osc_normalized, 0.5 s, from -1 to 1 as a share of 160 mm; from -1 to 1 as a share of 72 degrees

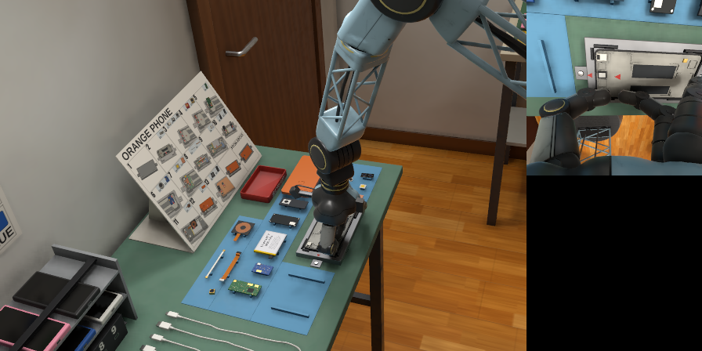R 661 -159 25, 7 -7 -100, -4 -100 6, 11, tips 0 -17 156, 30 121 160, 0 17 161, -30 125 157. Camera 310 882 1034, 36 -73 -59, -93 -36 -12

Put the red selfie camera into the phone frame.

[0.099, -0.293, 0.166, 0.001, 0.021, -0.007, 0.89, 0.000, 0.001, -0.006, 0.000, 0.002, -0.004, 0.000, -0.013, 0.001, 0.000, -0.001, -0.003]
